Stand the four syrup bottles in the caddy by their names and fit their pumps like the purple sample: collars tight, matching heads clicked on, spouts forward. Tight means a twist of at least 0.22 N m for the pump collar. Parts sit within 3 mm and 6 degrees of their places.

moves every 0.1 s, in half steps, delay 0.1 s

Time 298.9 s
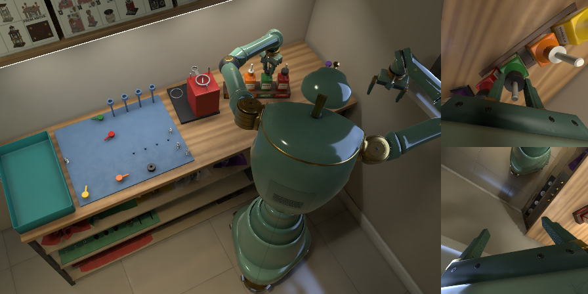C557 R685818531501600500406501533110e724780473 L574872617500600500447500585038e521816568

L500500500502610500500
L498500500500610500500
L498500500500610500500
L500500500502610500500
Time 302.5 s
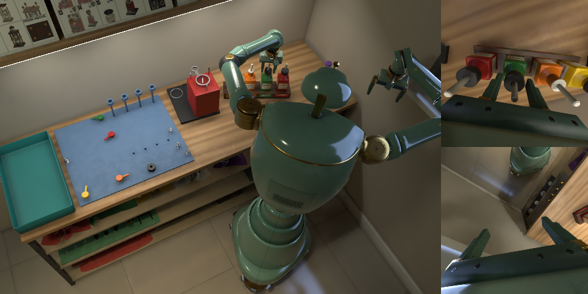C557 R685818531501600500406501533110e724780473 L574872617500600501401500487049e520812569

L500498500500390500500
L500498500500392498500
L498498498500406500500
L498500498500428500500
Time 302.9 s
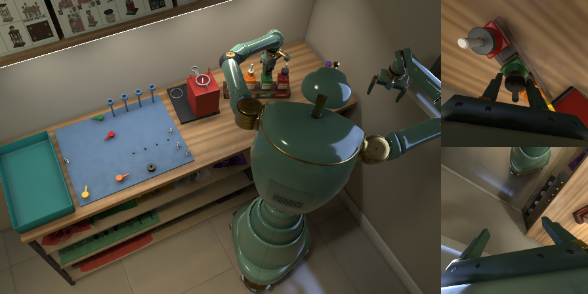C557 R685818531501600500406501533110e724780473 L574872617499600500440500420049e521809569

L500498500500460500500
L500498500500486500500
hold
hold
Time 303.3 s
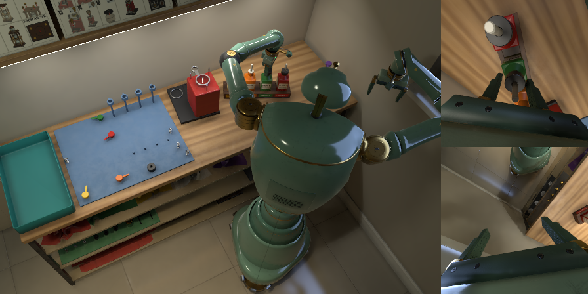C557 R685818531501600500406501533110e724780473 L574872617499600500456500410049e521808570

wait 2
L500500498500532500482
L500500498500566500500
L500500500500588500500
L500498500500602500500
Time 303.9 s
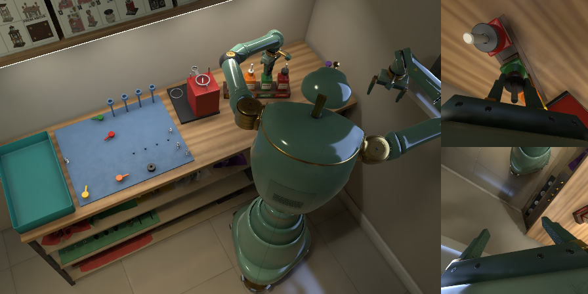C557 R685818531501600500406501533110e724780473 L574872617499600500422500437037e521810569

L500498500500608500500
L498500500500610500493
L498500498500610500504
L500498498500610500500
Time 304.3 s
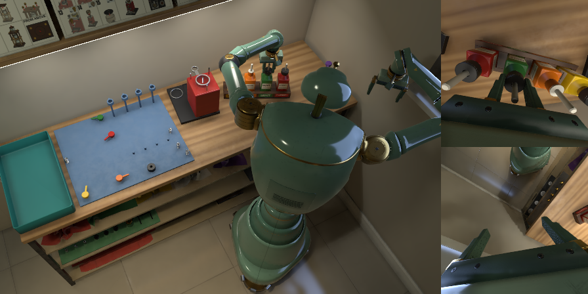C557 R685818531501600500406501533110e724780473 L574872617500600501401500516037e520814569

L500498500500610500500e502508500
L500500500500610500500
L500500500500610500500
L500498498502610500500
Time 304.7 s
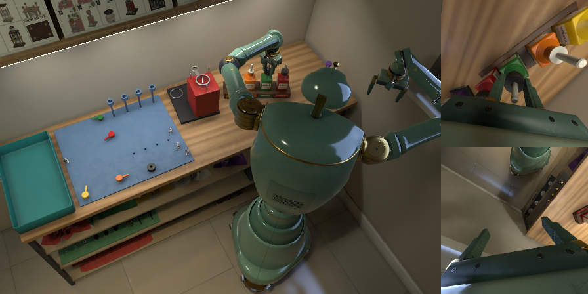C557 R685818531501600500406501533110e724780473 L574872617500600500456500590037e521817569

L498498498502610500500
L498498500502610500500
L500500500500610502500
L500500500500608502500
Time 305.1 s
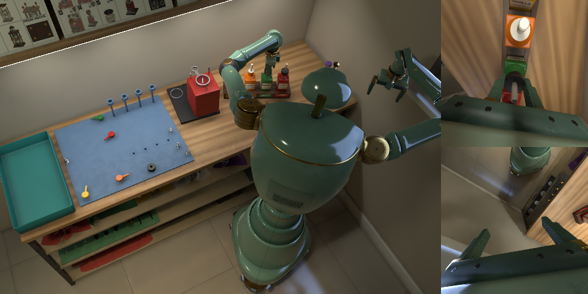C557 R685818531501600500406501533110e724780473 L574872617500600499528500596037e521820568

L500500500502610500500
L498500498502610500500
L498498500502610500500
L500498500500610500500
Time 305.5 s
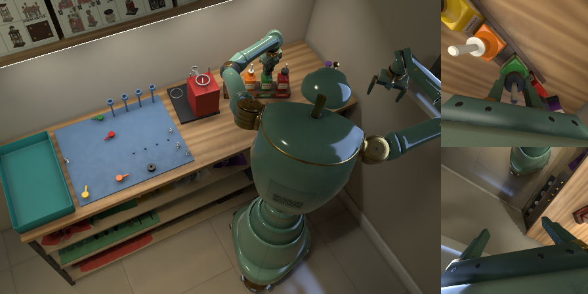C557 R685818531501600500406501533110e724780473 L574872617500600499595500533037e522824567

L500500500500610500500
L500500498500610500500
L498498500502610500500
L498498500502608500500
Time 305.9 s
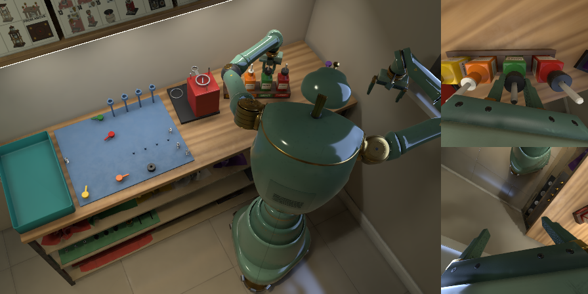C557 R685818531501600500406501533110e724780473 L574873617500600500587500450037e524827567

L498498500500594500500
L500500500500568500514
L500500500500510500512
L500498498500452502500
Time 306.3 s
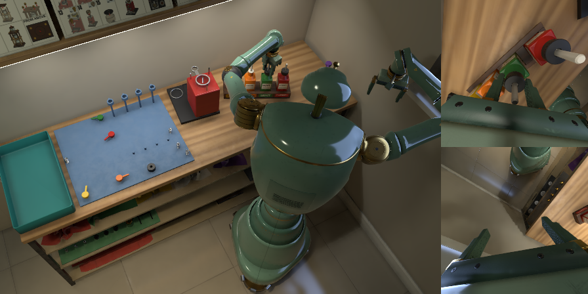C557 R685818531501600500406501533110e724780473 L574873617500600499565500424049e524828566

L500498498500416502500
L500500500502398500500
L498500500502392500500
L498498498500390498500
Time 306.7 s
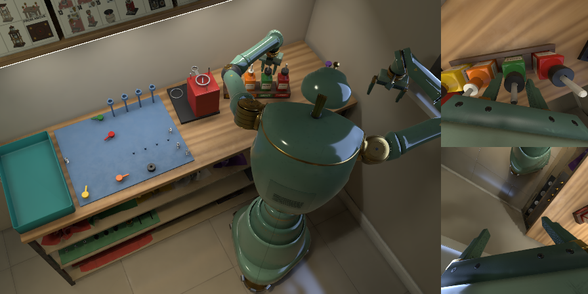C557 R685818531501600500406501533110e724780473 L574873617499600500599501487049e523826567

L500498498500390498500
L500498500500390500500
L500498500498390500500
L500500498498388500500
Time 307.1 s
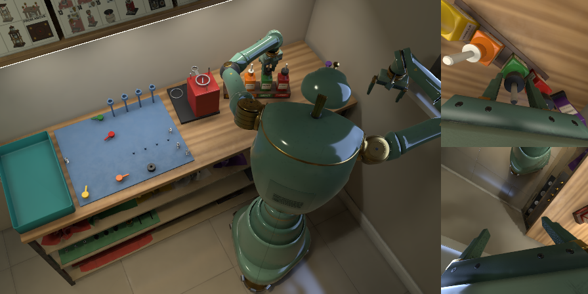C557 R685818531501600500406501533110e724780473 L574873617500600500568500574049e522822568

L498500498500390500500
L498498500500390500500
L500498500500390500500
L500500500500390500500
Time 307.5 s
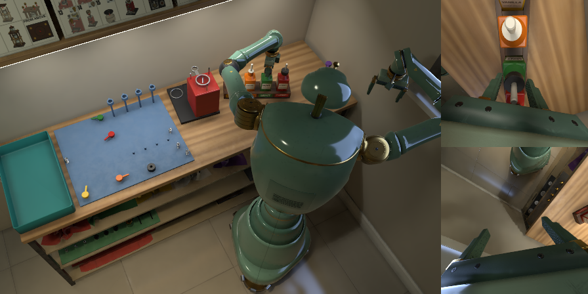C557 R685818531501600500406501533110e724780473 L574873617500600500500500600049e521819568

L500498498500390500500
L500498498500390500500
L500498500500392500500
L498498500500390500500
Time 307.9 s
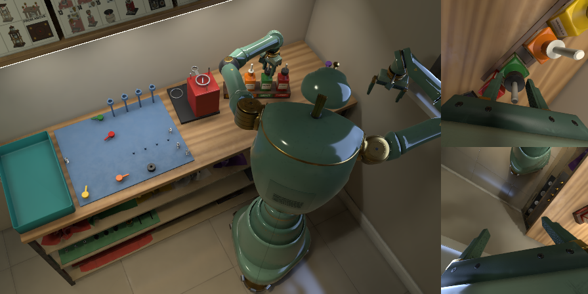C557 R685818531501600500406501533110e724780473 L574873617499600501418499558049e521816569

L498498500500390498500
L500500498500390498500
L500500498500390500500
L500498498498390500500
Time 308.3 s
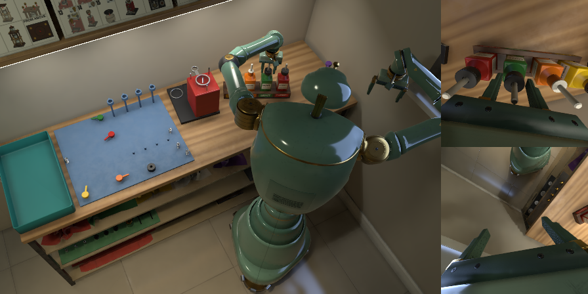C557 R685818531501600500406501533110e724780473 L574873617499600501401499487049e520813569

L500498500500390500500
L500498500500392500500
L498498500500406498500
L498500498500424498500
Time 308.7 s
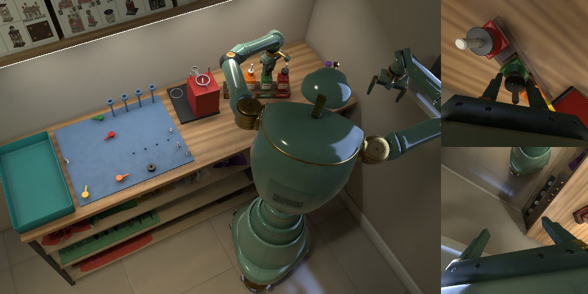C557 R685818531501600500406501533110e724780473 L574873617499600500446500416049e521810569

L498500498500458500500
hold
L500498500500498500500
L500498500500500500500
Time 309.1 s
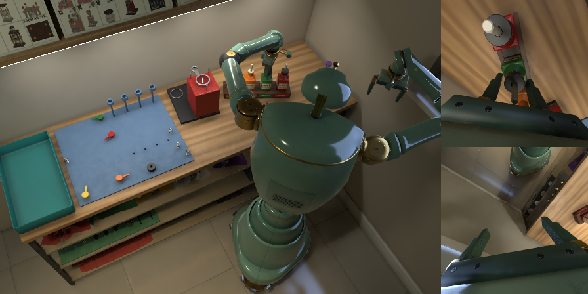C557 R685818531501600500406501533110e724780473 L574873617499600500457500410049e521809570

L500498498500506500482
L500500498500532500500
L500500500500562500500
L498500500500586500500
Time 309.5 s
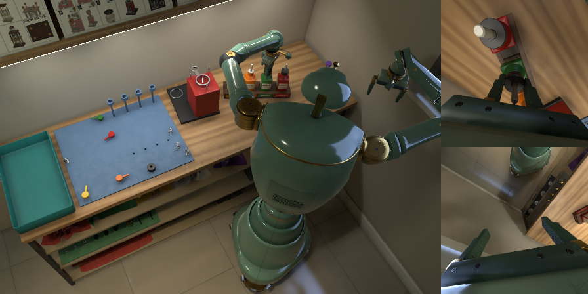C557 R685818531501600500406501533110e724780473 L574873617499600500429500429038e521810569

L498500500500600500493
L500500500500608500500
L500500500500610500500
L500500500502608500500
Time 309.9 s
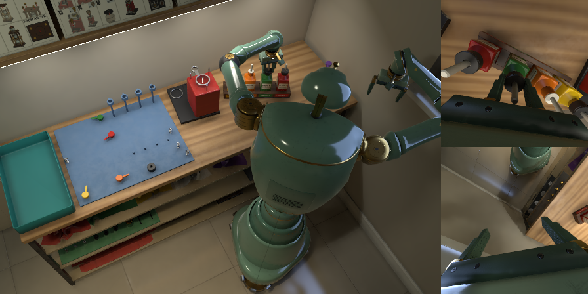C557 R685818531501600500406501533110e724780473 L574873617500600500400500493038e521814569

L500500500502608500500
L498500500500608500500e500508498
L498500500500610500500
L500500498502610500500
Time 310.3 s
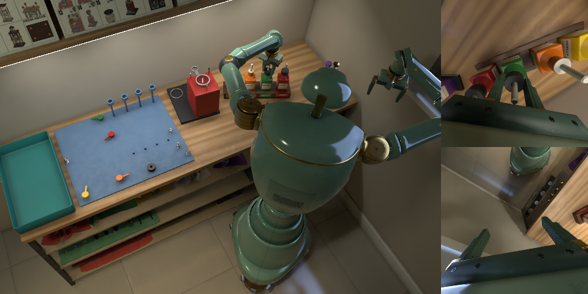C557 R685818531501600500406501533110e724780473 L574873617501600500428500570038e520816568

L500500498502608502500
L500500500500608502500
L498500500500608500500
L498500500502608500500
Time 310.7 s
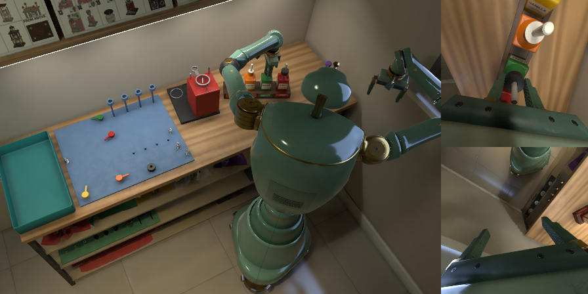C557 R685818531501600500406501533110e724780473 L574873617500600500504500600038e521820568

L500500500502608500500
L500500500500608500500
L500500500500608500500
L500500500502610500500
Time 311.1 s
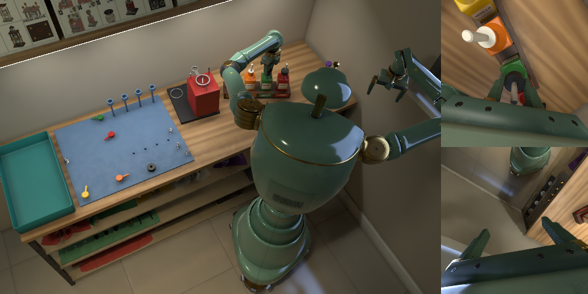C557 R685818531501600500406501533110e724780473 L574873617500600499577501564038e522823567

L498500500502608500500
L498500500500608500500
L500500500500610500500
L500500500500608500500
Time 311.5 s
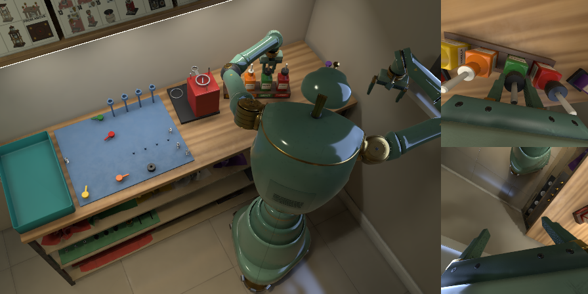C557 R685818531501600500406501533110e724780473 L574873617500600499599500486038e523826567

L498500498500606500500
L498500498500590500500
L500500500500568500500
L500500500500548500500
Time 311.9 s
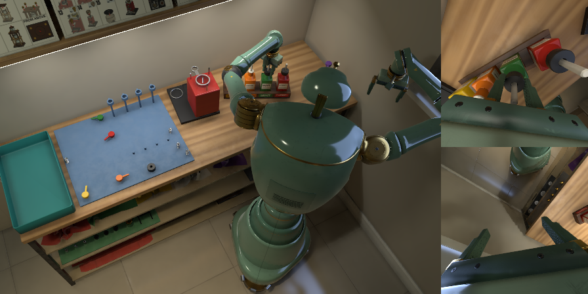C557 R685818531501600500406501533110e724780473 L574873617499600499569500428038e525828566

L498500500502532500500
L498498500500518500500
L498498500500510500500
L500500500500506500500
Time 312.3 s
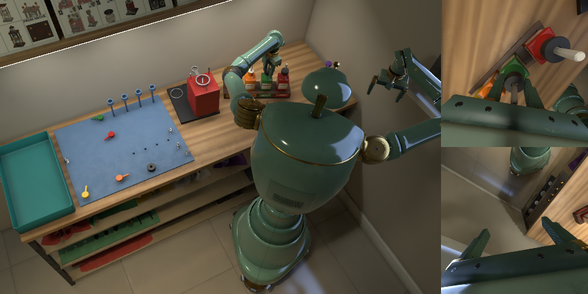C557 R685818531501600500406501533110e724780473 L574873617499600500557500418039e525829566

L498500500500506500500
hold
L498500500500504500500
L498500500500506500500
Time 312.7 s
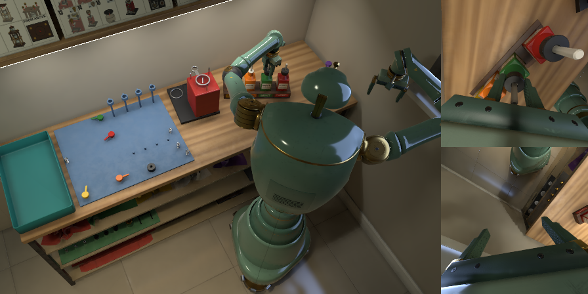C557 R685818531501600500406501533110e724780473 L574873617499600499555500416038e525829566

L500500500500508500500
hold
hold
L498500500500508500500
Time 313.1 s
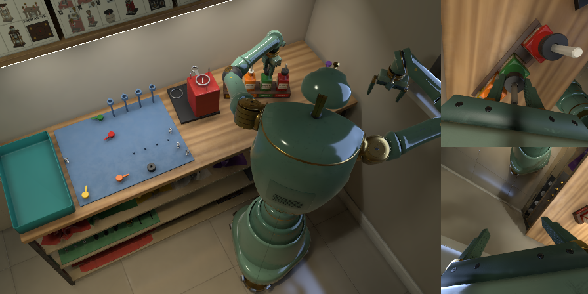C557 R685818531501600500406501533110e724780473 L574873617499600499553500415038e525829566

L498500500500514500500
L498498500502514500500
L500498500502510500500
L500498500500506500500
